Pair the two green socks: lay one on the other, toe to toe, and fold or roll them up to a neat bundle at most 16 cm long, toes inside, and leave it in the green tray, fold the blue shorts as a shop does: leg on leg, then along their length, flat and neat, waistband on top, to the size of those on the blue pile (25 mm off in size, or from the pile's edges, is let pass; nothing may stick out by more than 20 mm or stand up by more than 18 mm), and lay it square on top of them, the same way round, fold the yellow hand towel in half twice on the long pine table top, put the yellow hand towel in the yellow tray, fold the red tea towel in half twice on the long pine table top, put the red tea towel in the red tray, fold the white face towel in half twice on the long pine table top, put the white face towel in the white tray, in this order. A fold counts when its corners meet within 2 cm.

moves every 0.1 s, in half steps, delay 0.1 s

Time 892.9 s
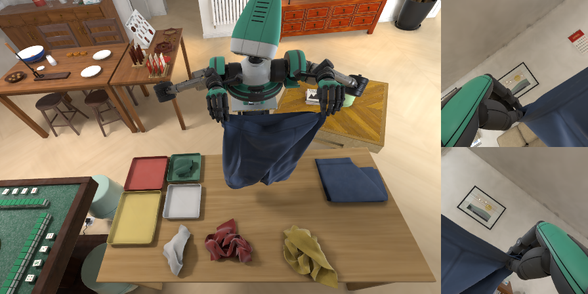C552 R493635392510558419507418443000t515538625i522550625m502548626r488547622l473549609e414663477 L579635391487557419509582556000t515459625i520447626m504450626r487453621l472451609e652676475

hold
hold
hold
hold
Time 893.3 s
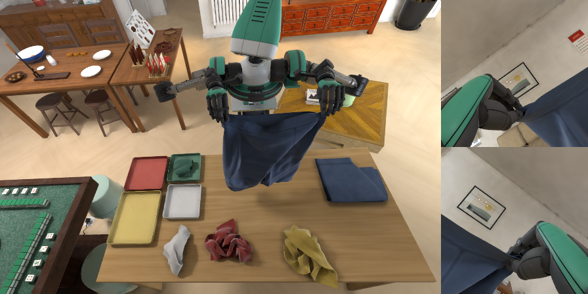C552 R493635392510558419507418443000t515538625i522550625m502548626r488547622l473549609e414663477 L579635391487557419509582556000t515459625i520447626m504450626r487453621l472451609e652676475

hold
hold
hold
hold
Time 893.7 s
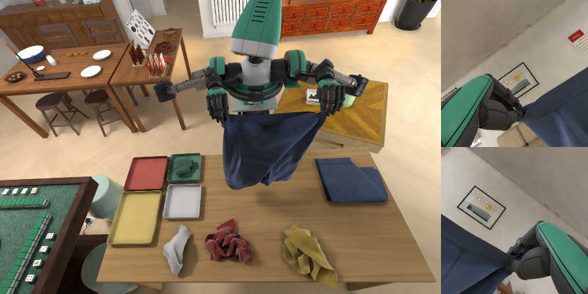C552 R493635392510558419507418443000t515538625i522550625m502548626r488547622l473549609e414663477 L579635391487557419509582556000t515459625i520447626m504450626r487453621l472451609e652676475

hold
hold
hold
hold
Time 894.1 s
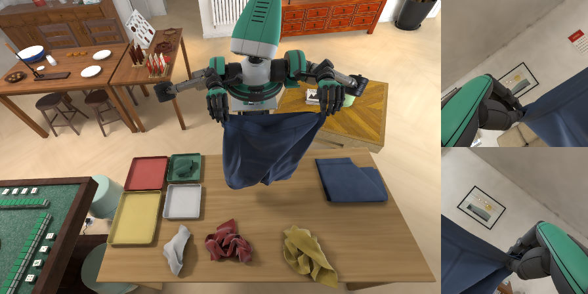C552 R493635392510558419507418443000t515538625i522550625m502548626r488547622l473549609e414663477 L579635391487557419509582556000t515459625i520447626m504450626r487453621l472451609e652676475

hold
hold
hold
hold
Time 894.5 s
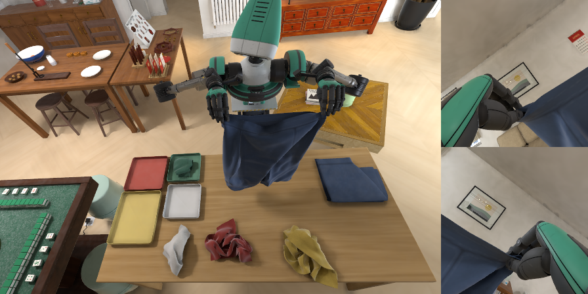C552 R493635392510558419507418443000t515538625i522550625m502548626r488547622l473549609e414663477 L579635391487557419509582556000t516459625i520447626m504451626r487453621l472451609e652676475

hold
hold
hold
hold
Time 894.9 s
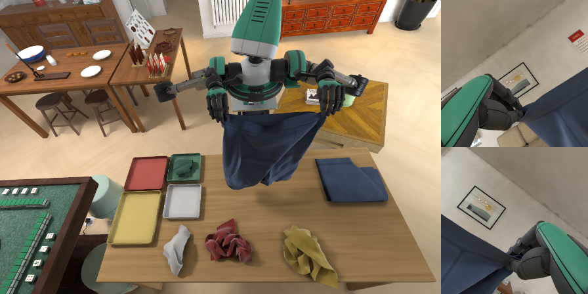C552 R492635392510558419507418443000t515538625i522550625m502548626r488547622l473549609e414663477 L579635391487557419509582556000t516459625i520447626m504451626r487453621l472451609e652676475

hold
hold
hold
hold
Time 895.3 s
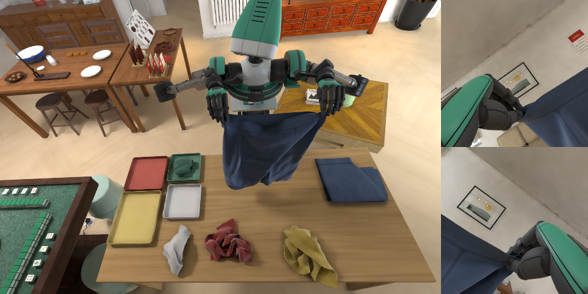C552 R492635392510558419507418443000t515538625i522550625m502548626r488547622l473549609e414663477 L579635391487557419509582556000t516459625i520447626m504451626r487453621l472451609e652676475

hold
hold
hold
hold
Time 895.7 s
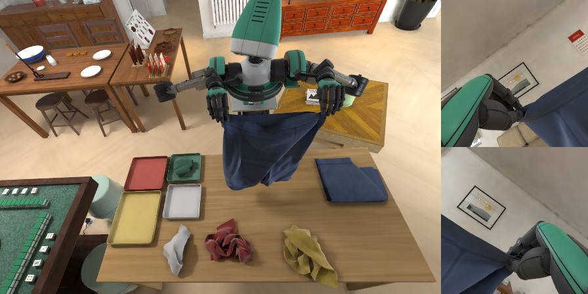C552 R492635392510558419507418443000t515538625i522550625m502548626r488547622l473549609e414663477 L579635391487557419509582556000t516459625i520447626m504451626r487453621l472451609e652676475

B499501500
B491504500
B479510500
R502494510498500501500 B469515501
